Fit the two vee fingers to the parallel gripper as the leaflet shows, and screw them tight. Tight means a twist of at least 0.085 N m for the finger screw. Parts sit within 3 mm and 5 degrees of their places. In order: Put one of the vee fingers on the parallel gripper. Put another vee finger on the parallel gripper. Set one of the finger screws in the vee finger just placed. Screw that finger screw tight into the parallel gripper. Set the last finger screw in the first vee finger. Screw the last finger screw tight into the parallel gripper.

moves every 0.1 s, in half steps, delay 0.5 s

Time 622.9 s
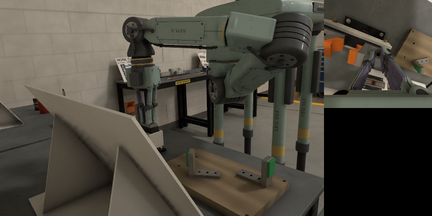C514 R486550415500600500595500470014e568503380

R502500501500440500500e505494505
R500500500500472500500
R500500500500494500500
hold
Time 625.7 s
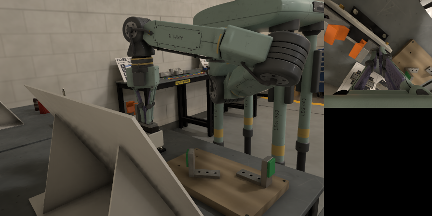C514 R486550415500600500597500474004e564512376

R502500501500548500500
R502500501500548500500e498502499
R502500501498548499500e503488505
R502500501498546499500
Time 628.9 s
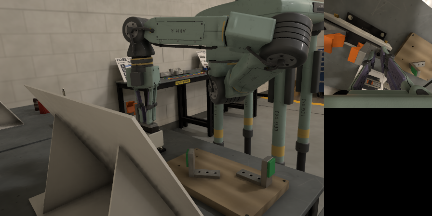C514 R486550415500600500598500480014e568503380

R498500499500456500500
hold
hold
R501500498500502500486
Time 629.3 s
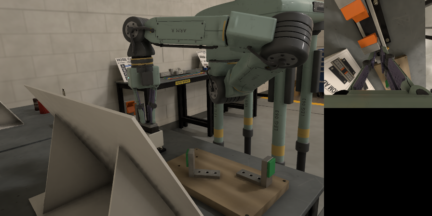C514 R486550415500600500589500546014e568503380

hold
R500500500500500500500
hold
hold
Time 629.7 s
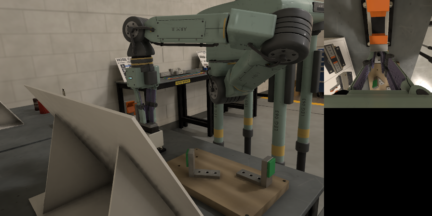C514 R486550415500600500578500562014e568501381

hold
hold
hold
R501500498500520500500
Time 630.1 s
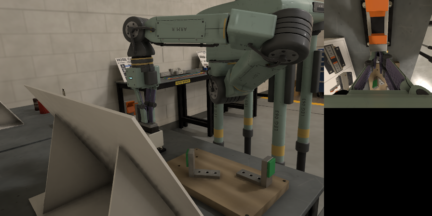C514 R486550415500600500578500562005e569501381

R500500500500540500500
R500500500500548500500
R500500500500548500500
R500500500500548500500
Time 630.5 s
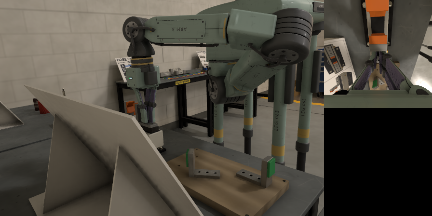C514 R486550415500600500578500562005e569501381

R500500500500548500500
R500500500500548500500
R500500500500548500500
R500500500500546500500e500500500
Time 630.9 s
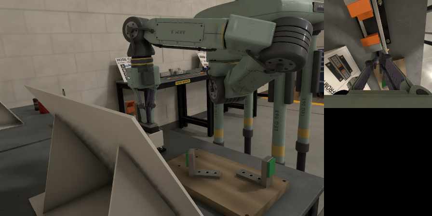C514 R486550415500600500593500537004e567505379

R500500500500548500500e503492503
R500500500500548500500
R500500500500548500500e498502499
R500500500500548500500e505490505
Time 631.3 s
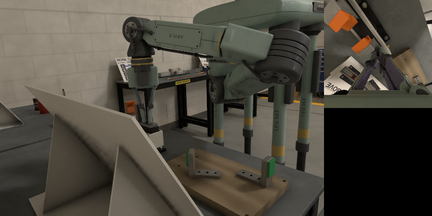C514 R486550415500600500600500502004e564511376

R500500500500548500500
R500500500500548500500e497506497
R500500500500548500500e503488503
R500500500500548500500
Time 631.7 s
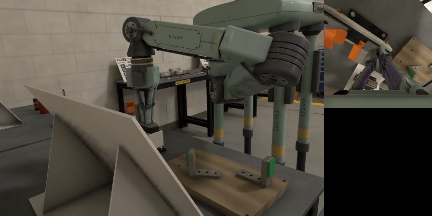C514 R486550416500600500594500466004e563512376

R500500500500548500500e497508497
R502500501500548500500e503492503
R502500501500548500500e505490504
R502500501498548499500
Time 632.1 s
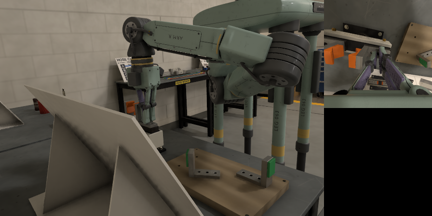C514 R486550416500600500575500434004e563512376

R502500501500548500500e498502499
R502500501500548500500e505492504
R502500501500546500500
R502500501500536500500
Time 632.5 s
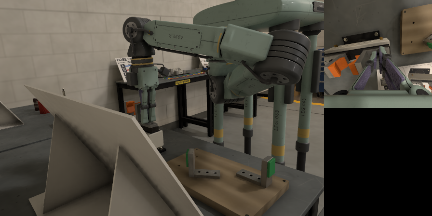C514 R486550416500600500547500412004e564511376

R502500501500524500500
R502500501500518500500
R500500500500516500500
R500500500500516500500
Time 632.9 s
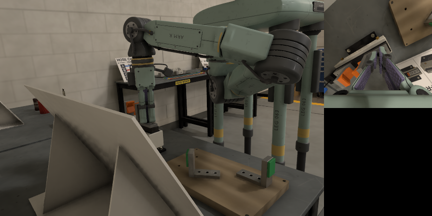C514 R486550416500600500513500401004e564511376

R500500500500514500500e498502499
R500500500500508500500
R500500500500504500500
hold
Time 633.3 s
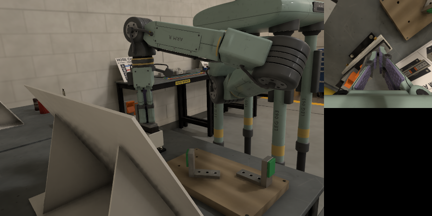C514 R486550416500600500495500400004e563514375

hold
R500500500500500500514
R500500500500500500508
hold
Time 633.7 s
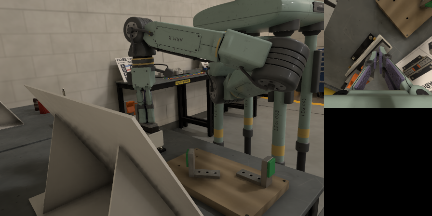C514 R486550416500600500487500401004e563515375

hold
R500500500500480500500
R500500500500446500500
R500500500500418500500
R498500499500402500500e524442524
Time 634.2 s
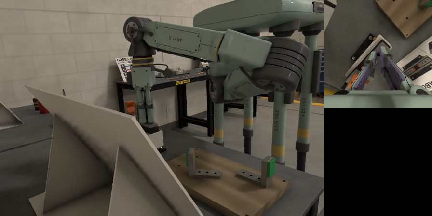C514 R486550416500600500487500401014e562515375

R498500499500400500500
R498500499500408500500e511476513
R499500498500432500500e501500502
R499500498502470501500
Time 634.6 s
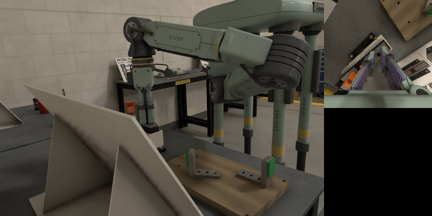C514 R486550416500600500513500401014e565510377

R500498500500492500500
hold
R500500500500500500486
hold
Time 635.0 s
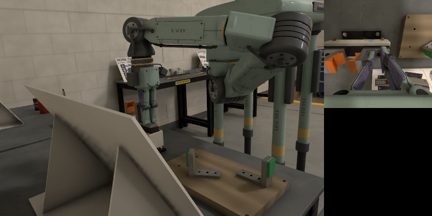C514 R486550416500600500574499433014e567503380

R500500500
hold
hold
hold
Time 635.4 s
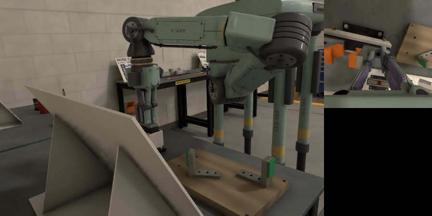C514 R486550416500600500579499439014e567503380

hold
hold
R500500500499510502500
R500500500499520502500
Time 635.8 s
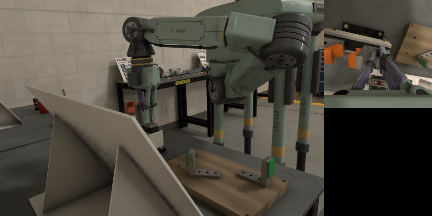C514 R486550416500600500579500439005e567503380

R500500500500526500500
R500500500500526500500
R500500500500518500500
R500500500500512500500
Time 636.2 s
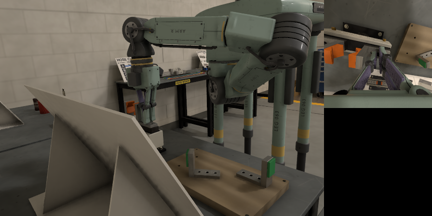C514 R486550416500600500579500439005e567503380

R500500500500508500500
R500500500500508500500
R500500500500510500500
R500500500500510500500
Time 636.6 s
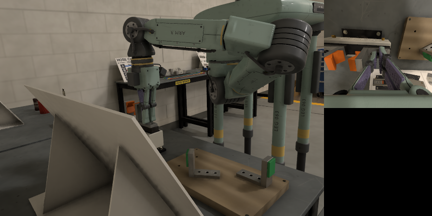C514 R486550416500600500567500425004e566506378

R500500500500508500500
R500500500500508500500
R500500500500508500500
R500500500500508500500
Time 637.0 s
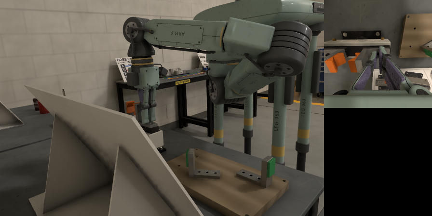C514 R486550416500600500563500422004e566507378

R500500500500510500500
R500500500500510500500
R500500500500516500500
R500500500500522500500
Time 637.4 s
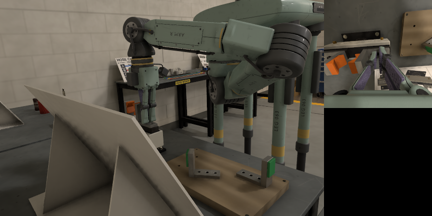C514 R486550416500600500557500418004e565508377

R500500500500524500500
R502500501500524500500
R500500500500518500500
R500500500500512500500
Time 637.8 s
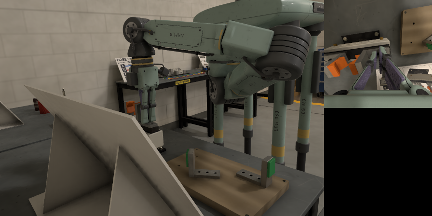C514 R486550416500600500552500415004e565509377

R500500500500510500500
R500500500500510500500e500498500
R500500500500508500500
R500500500500508500500
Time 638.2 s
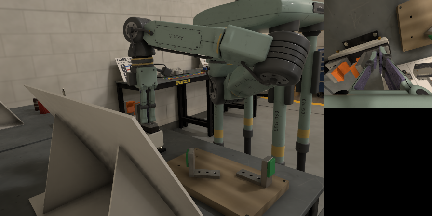C514 R486550416500600500536500407004e563512376

R500500500500508500500
R500500500500510500500
R500500500500510500500
R500500500500508500500
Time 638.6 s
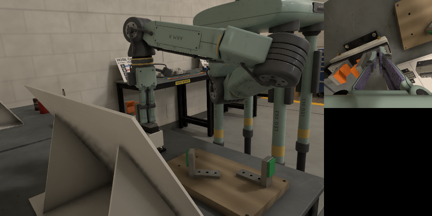C514 R486550416500600500531500405004e563513376

R500500500500508500500e503492503
R500500500500510500500e507486504
R502500501500510500500
R502500501500510500500e505490504
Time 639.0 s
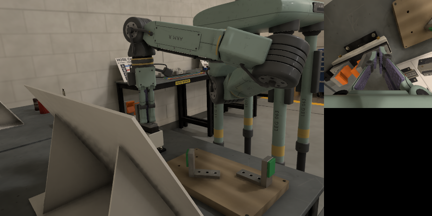C514 R486550416500600500525500403004e563513375

R502500501500510500500
R500500500500508500500
R500500500501508498500e499498502
R502500501501510498500
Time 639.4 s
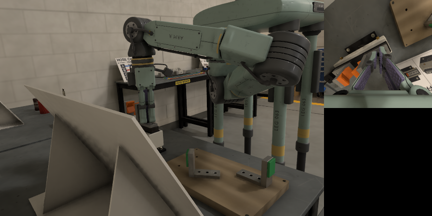C514 R486550416500600500519500402005e564512376

R502500501500516500500
R502500501500522500500
R502500501500524500500
R500500500500494500500
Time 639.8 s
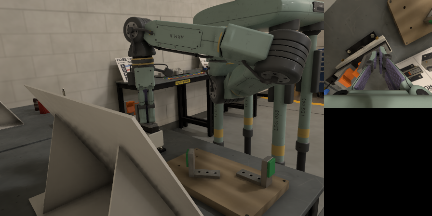C514 R486550416500600500513500401005e564511376

hold
hold
hold
hold
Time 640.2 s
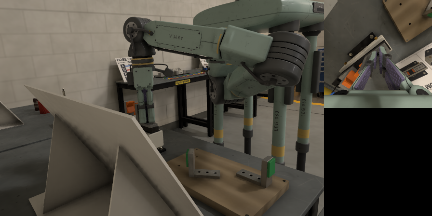C514 R486550416500600500501500400005e564512376

R500500500500500500514
R500500500500500500508
hold
hold
hold
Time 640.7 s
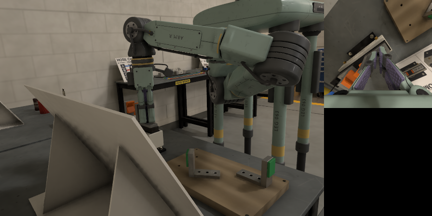C514 R486550416500600500506500400005e564512376

hold
R500492500
R500484500
R500474500
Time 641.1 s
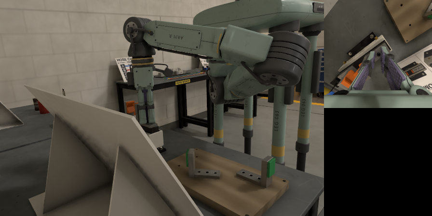C514 R486550416500600500506500400014e564512376

R500468500
R500462500
R500458500
R502456501e499474510
R506452502500500500506
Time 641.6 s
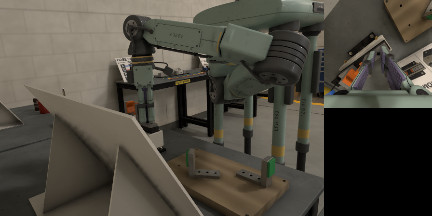C514 R486548416500600500506500400014e564511376

R515454504
R525458507500500500521
R537466509
R548472514501500498528
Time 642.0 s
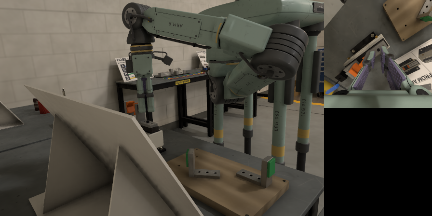C514 R486540416500600500506500400014e563508377

R551484517e538496507
R549492516500500500526
R550496514
R550498514501500498525
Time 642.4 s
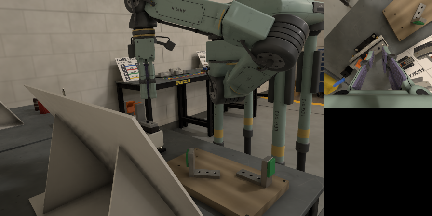C514 R489530417499600500506500400026e564503379

R546500513e536506506
R544500513501500498528
R538498511
R531500509502500499527
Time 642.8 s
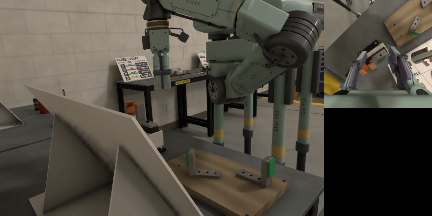C514 R500526420499600499506499400062e572503381

R523500507
R519500505
hold
hold
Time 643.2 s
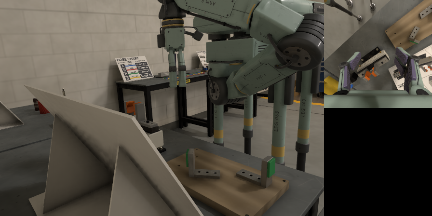C514 R510525423500600499506499400093e580504382

R500500500
hold
hold
hold
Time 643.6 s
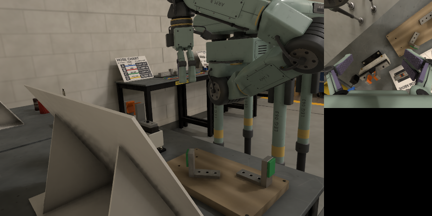C514 R516525425500600500506500400120e584506382

hold
hold
hold
hold
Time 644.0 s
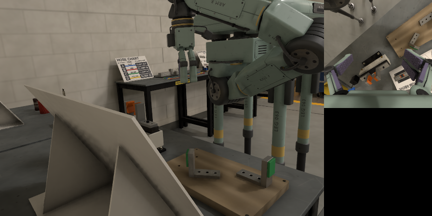C514 R517525425500600500506500400120e584506382

hold
hold
hold
hold
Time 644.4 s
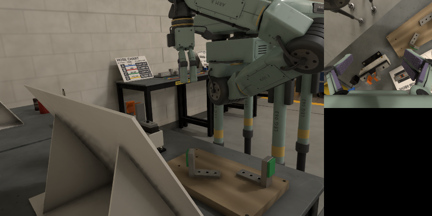C514 R517525425500600500506500400120e584506382

hold
hold
hold
hold
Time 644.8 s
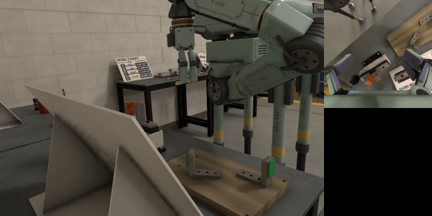C514 R517525425500600500506500400120e584506382

done
